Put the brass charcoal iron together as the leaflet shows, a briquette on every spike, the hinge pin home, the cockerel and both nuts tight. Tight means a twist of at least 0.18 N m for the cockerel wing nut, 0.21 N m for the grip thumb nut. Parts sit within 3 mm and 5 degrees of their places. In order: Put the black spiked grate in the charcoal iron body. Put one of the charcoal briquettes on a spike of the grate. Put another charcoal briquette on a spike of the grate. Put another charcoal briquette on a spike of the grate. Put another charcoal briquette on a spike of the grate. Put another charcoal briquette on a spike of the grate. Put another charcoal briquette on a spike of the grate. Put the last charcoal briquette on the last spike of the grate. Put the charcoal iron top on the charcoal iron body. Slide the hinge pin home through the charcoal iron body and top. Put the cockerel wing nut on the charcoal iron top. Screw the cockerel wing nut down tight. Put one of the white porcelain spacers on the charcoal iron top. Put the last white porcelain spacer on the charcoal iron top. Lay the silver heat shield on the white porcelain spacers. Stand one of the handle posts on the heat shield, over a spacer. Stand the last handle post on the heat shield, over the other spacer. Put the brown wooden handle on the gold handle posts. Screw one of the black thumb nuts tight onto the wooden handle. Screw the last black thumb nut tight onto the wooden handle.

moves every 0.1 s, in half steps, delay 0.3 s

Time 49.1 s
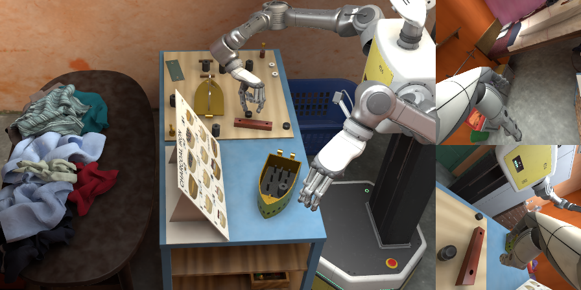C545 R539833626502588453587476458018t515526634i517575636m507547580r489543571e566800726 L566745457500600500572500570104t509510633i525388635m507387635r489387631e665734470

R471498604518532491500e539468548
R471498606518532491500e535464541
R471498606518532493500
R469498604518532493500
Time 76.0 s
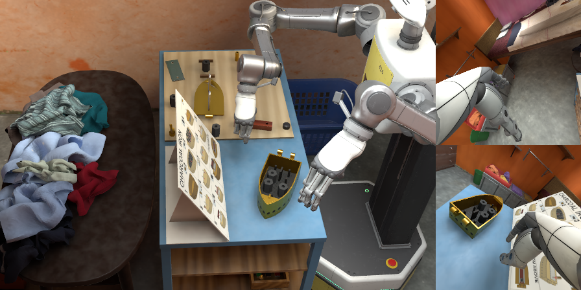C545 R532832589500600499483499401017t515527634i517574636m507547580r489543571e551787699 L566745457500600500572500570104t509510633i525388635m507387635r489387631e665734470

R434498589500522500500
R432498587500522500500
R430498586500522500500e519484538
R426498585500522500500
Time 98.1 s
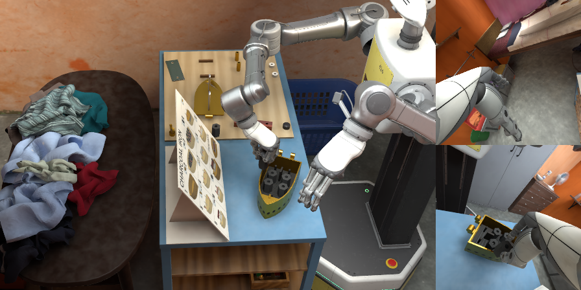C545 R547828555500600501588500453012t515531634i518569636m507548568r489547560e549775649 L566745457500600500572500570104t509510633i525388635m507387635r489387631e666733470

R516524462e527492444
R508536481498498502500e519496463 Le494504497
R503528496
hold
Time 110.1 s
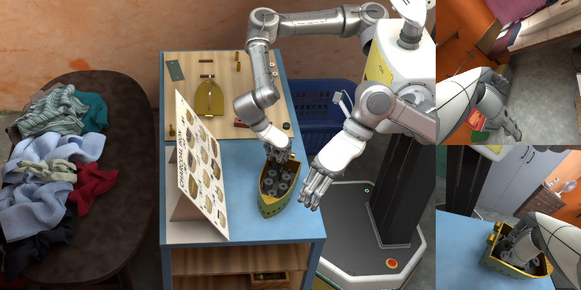C545 R558839568502600499591498459011t516532634i517570635m507549568r489547560e547771659 L566745457500600500572500570104t509510633i525388635m507387635r489387631e665733470

Ri501501500
Rt500500499
Rt500498500i500502500
Rt500497500i500502500
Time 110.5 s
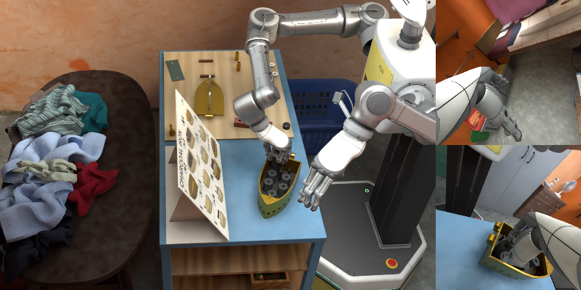C545 R558839568502600499591498459014t515530634i518572636m507549568r489547560e547771659 L566745457500600500572500570104t509510633i525388635m507387635r489387631e665733470

R502494502m500500501
R502474502i499500500m500499506r500498505
R501452504500502500500t500499500m500498508e500472500
R499448514500508500500m500499508r500499506e499466516
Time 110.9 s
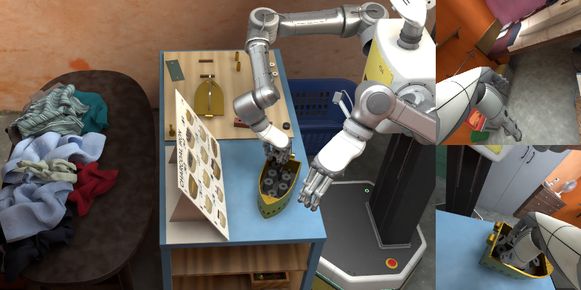C545 R558839568502600499591498459016t515529634i518574636m507549568r489547560e547771659 L566745457500600500572500570104t509510633i525388635m507387635r489387631e665733470

R497458524500514500500m499500506r500499506e498468530
R495476538500524500500m499500502
R490490549500532500500m500500502r500499503
R487500557500538498500r500499502
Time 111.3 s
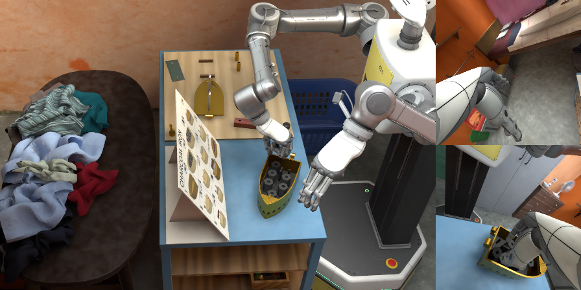C545 R558832569502600499590498457017t515527634i517574636m507547576r489545566e547766661 L566745457500600500572500570104t509510633i525388635m507387635r489387631e665734470

R487500557500540498500
R485498554500540500500e508476573
R484496552500540500500e513468570
R482498551500540500500e516468566
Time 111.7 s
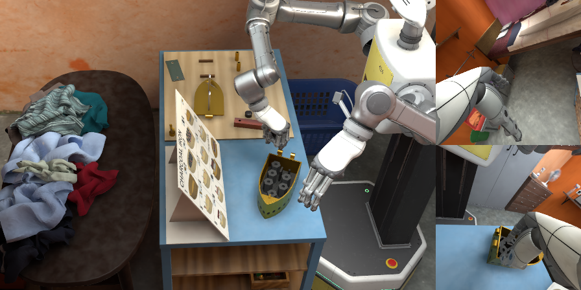C545 R556829578502600499579498439017t515527634i517574636m507547579r489544571e546761675 L566745457500600500572500570104t509510633i525388635m507387635r489387631e665734470

R482500549500540500500e517468558
R479498547500540500500e518468552
R479498545500540500500e519468547
R477498542500540500500e521462539
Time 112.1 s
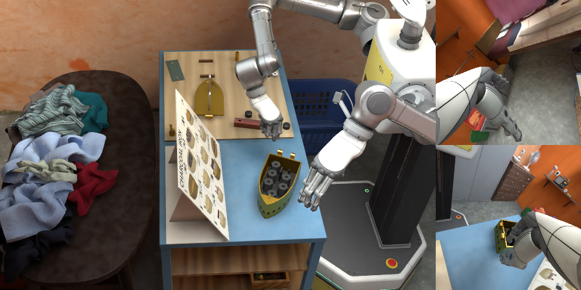C545 R552829588502600499558498418017t515527634i517574636m507547580r489543571e549754690 L566745457500600500572500570104t509510633i525388635m507387635r489387631e665734470

R475498542500540500500e522458533
R474498540500540500500
R472498537502540502500
R471500535502540502500
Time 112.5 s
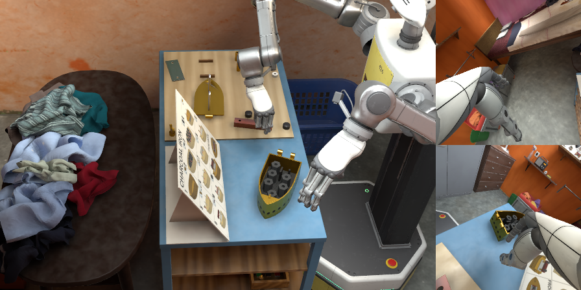C545 R547829598502600499531498405017t515527634i517574636m507547580r489543571e553747701 L566745457500600500572500570104t509510633i525388635m507387635r489387631e665733470

R471498531500540500500
R470498531500540500500
R468498528500540502500
R466500528500540502500
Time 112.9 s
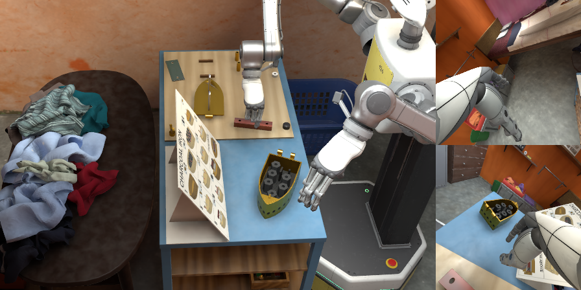C545 R541829605501600499503499400017t515527634i517574636m507547580r489543571e558737705 L566745457500600500572500570104t509510633i525388635m507387635r489387631e665733470

R464500526500540500500
R463500521500540500500
R464498519500542502500
R462498519500542502500
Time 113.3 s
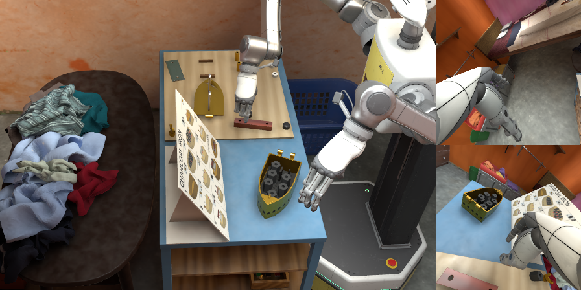C545 R534829611500600499474499403017t515527634i517574636m507547580r489543571e560740712 L566745457500600500572500570104t509510633i525388635m507387635r489387631e665733470

R458498516500540500500
R457500514500540500500
R457500512500540502500e491518492
R457498510500540502500e489512484
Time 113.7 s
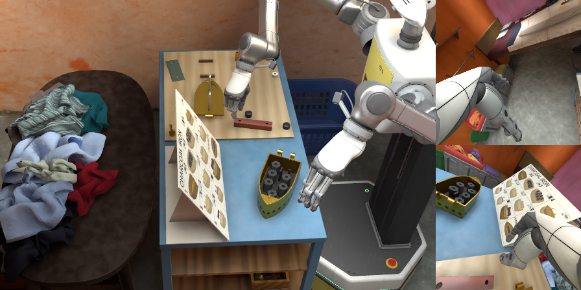C545 R526829615500600499446499416017t515527634i517574636m507547580r489543571e560748718 L566745457500600500572500570104t509510633i525388635m507387635r489387631e665733470

R456498508502540502500
R454498505502540500500
R452500505500540500500
R451498503500540502500
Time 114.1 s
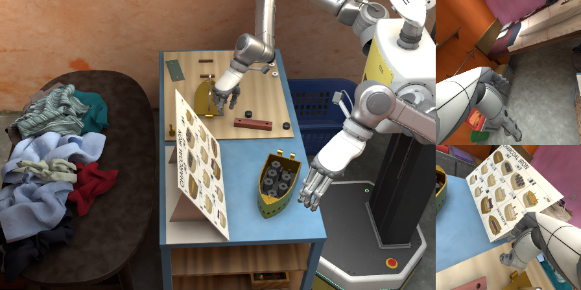C545 R516829617500600499424500435017t515527634i517574636m507547580r489543571e559751717 L566745457500600500572500570104t509510633i525388635m507387635r489387631e665733470

R449500500502540502500
R448500496502540500500e479502449
R448498496502540500500
R448500494502540502500
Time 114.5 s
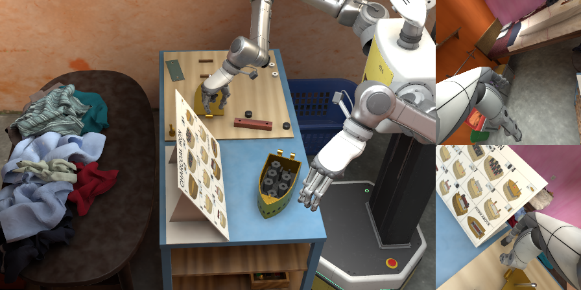C545 R505829618500600499409500459017t515527634i517574636m507547580r489543571e556753711 L566745457500600500572500570104t509510633i525388635m507387635r489387631e665733470

R449506492502538502500
R457534492500530500500
R467556493500522500500e483540454
R482562499502514502500
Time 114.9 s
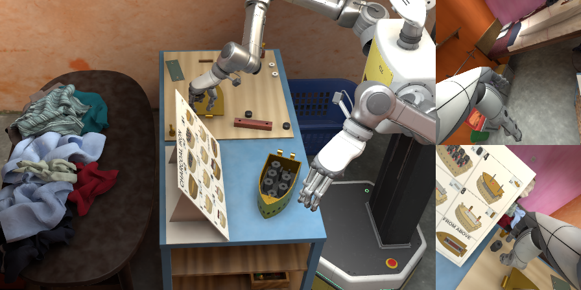C545 R494829617500600500401500488017t515527634i517574636m507547580r489543571e552754701 L566745457500600500572500570104t509510633i525388635m507387635r489387631e665734470

R494548499502506502500
R502528500
hold
hold
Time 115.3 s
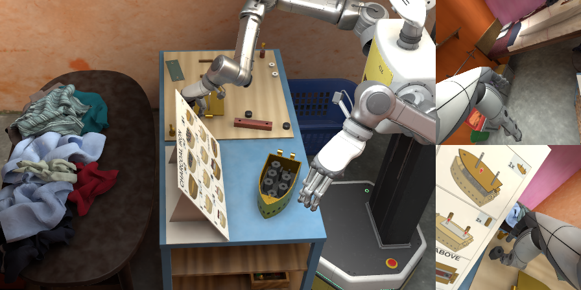C545 R486839615500600500400500506017t515527634i517574636m507547580r489543571e548761693 L566745457500600500572500570104t509510633i525388635m507387635r489387631e665734470

hold
R502510502t500499500i500501499
R501522504t499498500i499502499
R503528505i499502500
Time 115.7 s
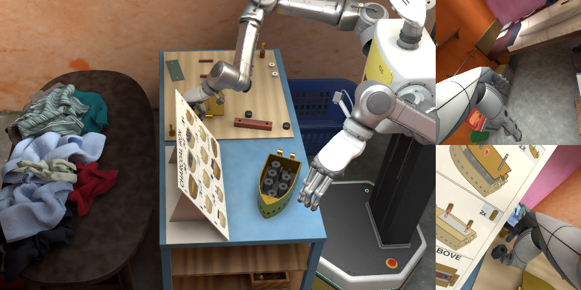C545 R486843615500600500400500506017t515527634i517574636m507547580r489543571e548764692 L566745457500600500572500570104t509510633i525388635m507387635r489387631e665734470

R503526505498500502500
R504516503
hold
hold
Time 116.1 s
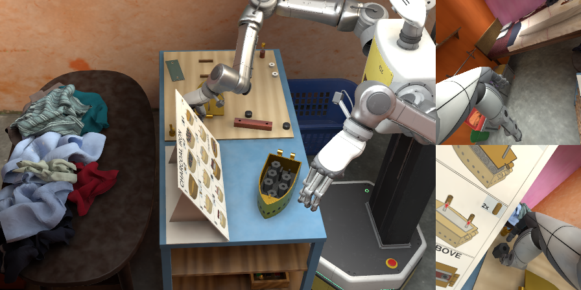C545 R486847616500600500400500506020t514525634i516576635m507547580r489543571e548766692 L566745457500600500572500570104t509510633i525388635m507387635r489387631e665734470

hold
Rt501504500i500496500
Rt501505500i500494500
Rt501505500i500494500
Rt500504500i500494500
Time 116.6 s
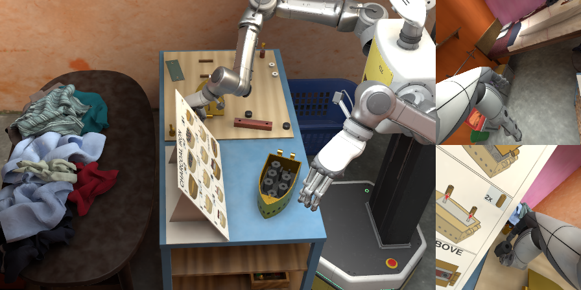C545 R486849616499600500400499506020t514525634i516577636m507547580r489543571e548768692 L566745457500600500572500570104t509510633i525388635m507387635r489387631e665734470

Rt500499500i500498500
Rt500507498i501491497m500500499r500500499
Rt501515496i502485495m500500497r500500497
Rt502521494i503481494m500500496
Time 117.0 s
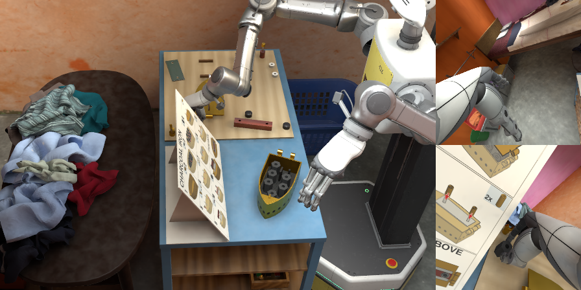C545 R486849616499600500400500506013t515530634i516571636m507547580r489543571e548768692 L566745457500600500572500570104t509510633i525388635m507387635r489387631e665734470

Rt502520494r500500497
Rt502520494m500500497r500500497
Rt501520494i503481494m500500497r500500497
Rt501519494m500500497r500500497
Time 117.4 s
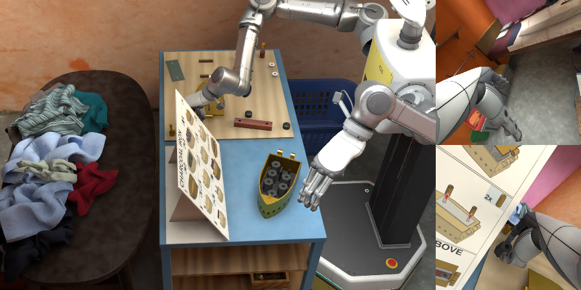C545 R486849616499600500400500506011t515530634i516569635m507547577r489543569e548768692 L566745457500600500572500570104t509510633i525388635m507387635r489387631e665734470

R502494502t501520494m500500497r500501497
R502484502t501520494m500500497r500501497
R502468502t501520494m500500497r500501497e501474496
R502450502t501520494m500501497r500501498
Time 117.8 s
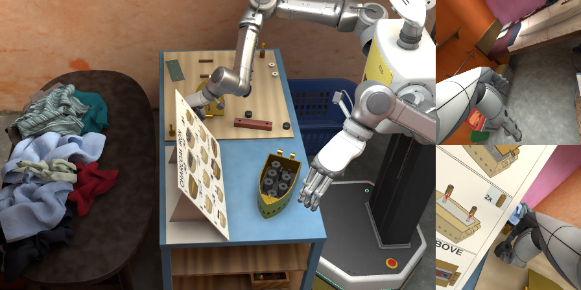C545 R486849616499600500400500506011t515531634i516569635m507547573r489543565e548768692 L566745457500600500572500570104t509510633i525388635m507387635r489387631e665734470

R504432501t501520494
R508420502500502498500t501520494r500502499
R523414498t501520494
R542418496500504500500t501520494e510444502
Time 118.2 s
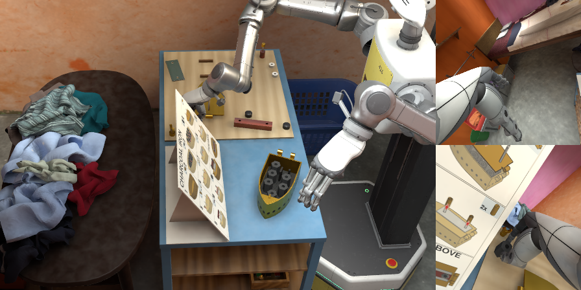C545 R486843616499600499400499506011t515531634i516569635m507547569r489545561e548764693 L566745457500600500572500570104t509510633i525388635m507387635r489387631e665734470

R567430489500506500500t501520494
R589448483500510500500t501520494
R600470477502510498500t501520494
R603486471502510498500t501520494e499476471
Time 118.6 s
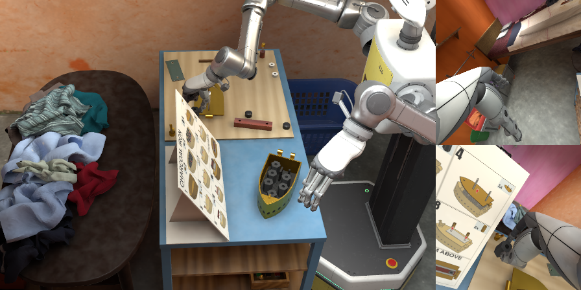C545 R491827615500600499400500508011t515531634i516569635m507548568r489547560e550753695 L566745457500600500572500570104t509510633i525388635m507387635r489387631e665734470

R605496465500510498500t501520494e496482456
R603498461500512498500t501520494e494486448
R600500456500512498500t501520494e493488440
R597500452500510498500t501520494
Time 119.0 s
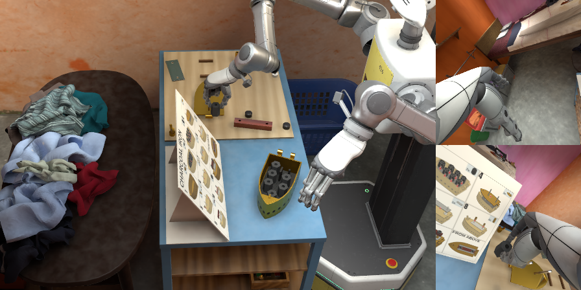C545 R510819610499600499401499514011t515531634i516569635m507548568r489547560e551746693 L566745457500600500572500570104t509510633i525388635m507387635r489387631e665734470

R594500447500510498500t501520494
R590500444502512498500t501520494
R588500438502512498500t501520494
R586500433500510498500t501520494e508494396
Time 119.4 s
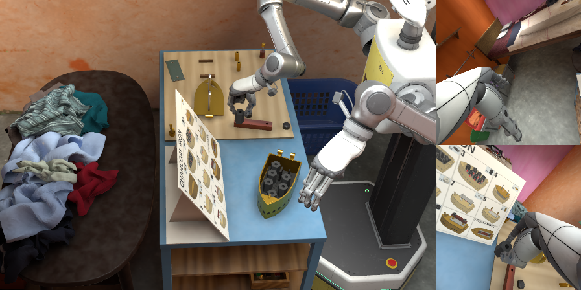C545 R530819601499600499403499522011t515531634i516569635m507548568r489547560e550743682 L566745457500600500572500570104t509510633i525388635m507387635r489387631e665734470

R583498429500510498500t501520494e515494393
R578500426500510498500t501520494e524492389
R574506423500510500500t501520494e537476385
R568514424500510500500t501520494e542482388
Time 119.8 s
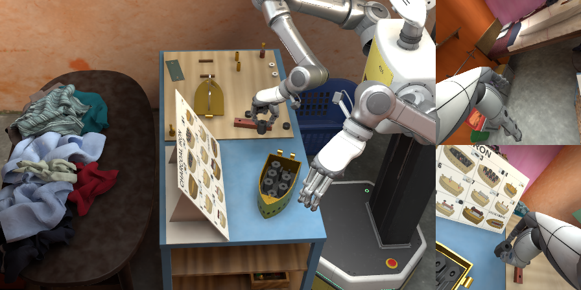C545 R548819588499600500405499530011t515531634i516569635m507548568r489547560e551742663 L566745457500600500572500570104t509510633i525388635m507387635r489387631e665734470

R558532434500508500500t501520494e533512405
R543558447498506500500t501520494e521542423
R527564467498504500500t501520494
R513552486t501520494
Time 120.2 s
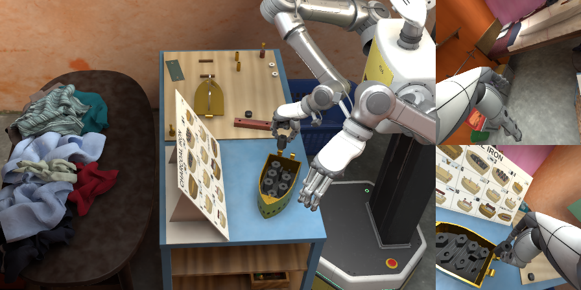C545 R563821572499600500407499537011t515531634i516569635m507548568r489547560e558738639 L566745457500600500572500570104t509510633i525388635m507387635r489387631e665734470

R505530497t501520494
Rt501520494
Rt501520494
R502498502t501520494
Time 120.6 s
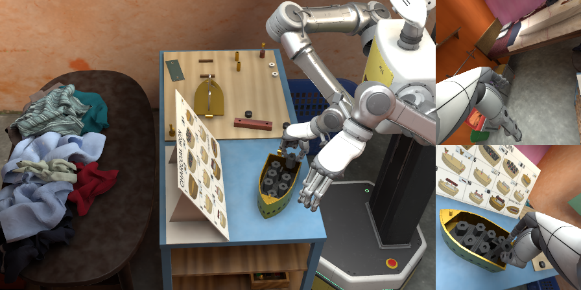C545 R569832564499600500409499540011t515531634i516569635m507548568r489547560e561746627 L566745457500600500572500570104t509510633i525388635m507387635r489387631e665734470

Rt501520494
R501500504t501520494
R505504507500496502500t501520494
R505510507502494502500t501520494
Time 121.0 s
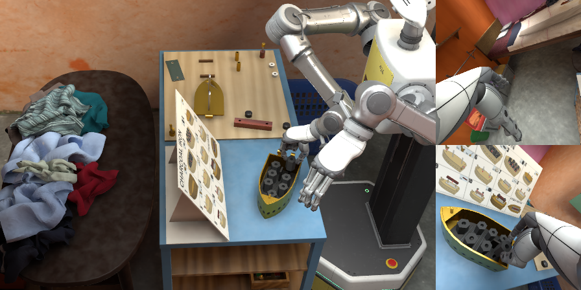C545 R570834564500600500408500540011t515531634i516569635m507548568r489547560e561747627 L566745457500600500572500570104t509510633i525388635m507387635r489387631e665734470

R505516507502494502500t501520494
R503518505t501520494
R504518503t501520494
R502514502t501520494
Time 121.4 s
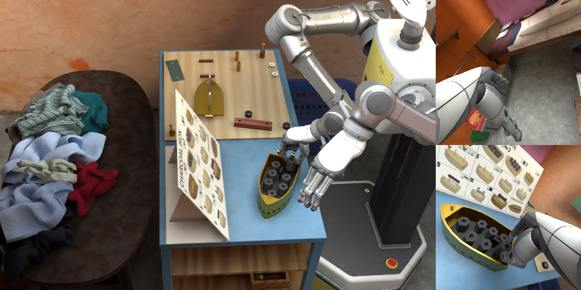C545 R570836564499600501407498538011t515531634i516569635m507548568r489547560e561748627 L566745457500600500572500570104t509510633i525388635m507387635r489387631e665734470

Rt501520494
R502500502t501520494
Rt501520494
Rt501520494
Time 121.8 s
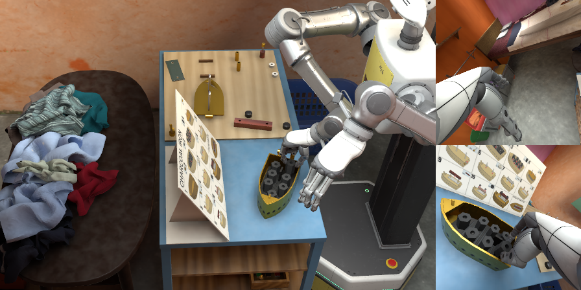C545 R570840565498600501407498537011t515531634i516569635m507548568r489547560e560750626 L566745457500600500572500570104t509510633i525388635m507387635r489387631e665734470

Rt500510497i501490497
Rt500501500i500499500
Rt500499500i500501500
hold
Rt500499500i500500499
Rt500499500i500501500
Rt499497500i500502500
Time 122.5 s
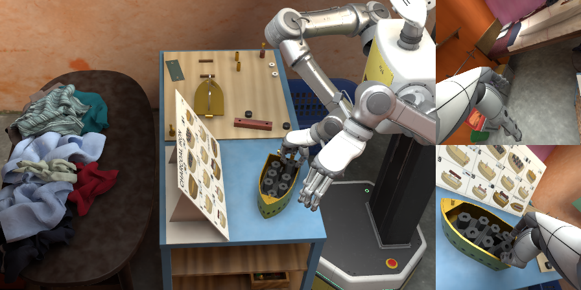C545 R570840565498600500407498537014t515529634i516571636m507548568r489547560e560750626 L566745457500600500572500570104t509510633i525388635m507387635r489387631e665734470

Rt499496500i500502500
hold
Rt499496500
R504490503
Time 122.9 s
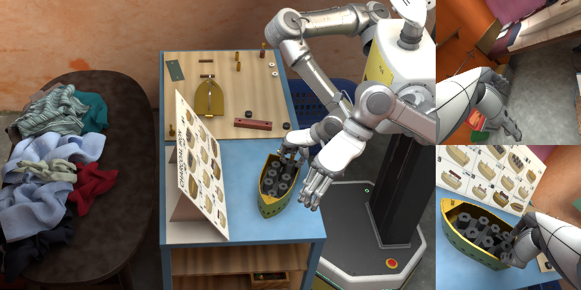C545 R570840565498600500407498537015t515529634i516573636m507548568r489547560e560750626 L566745457500600500572500570104t509510633i525388635m507387635r489387631e665734470

R504476503t499496500
R499460504
R497450507500502500500t500501500m500499504r500498503
R488440518503506496500i500501500m500499507r500497507
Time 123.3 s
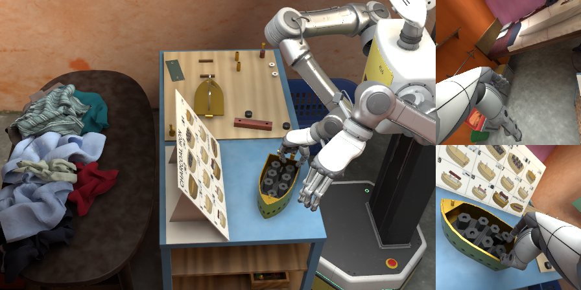C545 R570838565498600500407498537019t515526634i516574635m507548568r489547560e560750626 L566745457500600500572500570104t509510633i525388635m507387635r489387631e665734470

R477428534505512493500m499499508r500497507e496448540
R463426552506518489500m499500502r500499506e504422552
R450432570509524487500t500501501m500500502r500500504e500430563
R442452580509528483500m500500502e488462573
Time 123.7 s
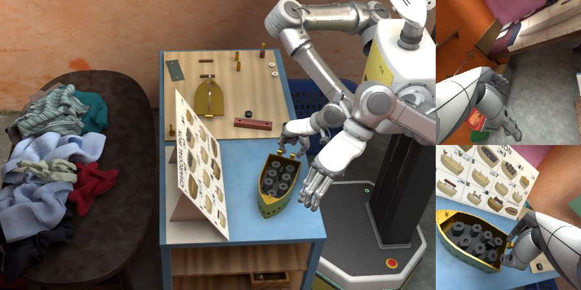C545 R568828567500600501408499539018t515526634i516574635m507547574r489544566e560744630 L566745457500600500572500570104t509510633i525388635m507387635r489387631e665734470

R436472587512530482500m500500505e491470568
R434490589512532482500m500500502r500500501e497472556
R434494587511532484500m500501502e494486554
R436498587512530482500e485506554
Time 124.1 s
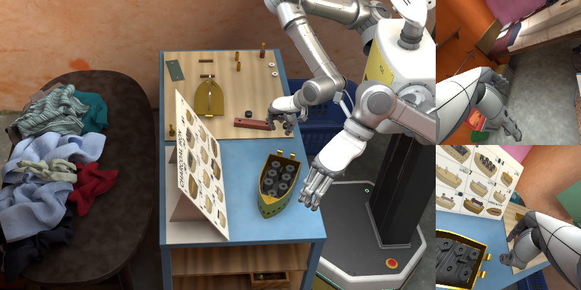C545 R558816581511599505417506555018t515527635i516575635m507546577r489543570e559731644 L567745457500600500572500570104t509510633i525388635m507387635r489387631e665734470

R436500589512530482500e484512552
R435500591511530484500e495496538
R436500589511530484500e498496530
R438498588511530484500e495508527
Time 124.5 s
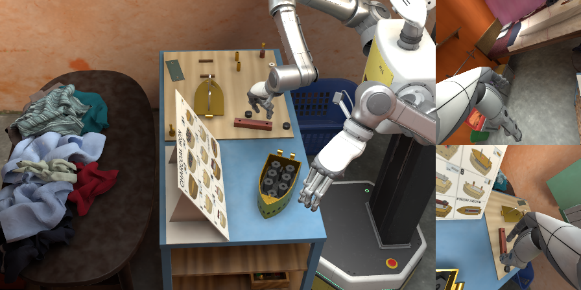C545 R545815600526596509432511573018t515527635i516575635m507547580r489543571e557728657 L566745457500600500572500570104t509510633i525388635m507387635r489387631e665734470

R436500589511530484500e497506518
R436500589513530484500e494512511
R436500589513530484500e491516502
R438502590511530484500e491520496
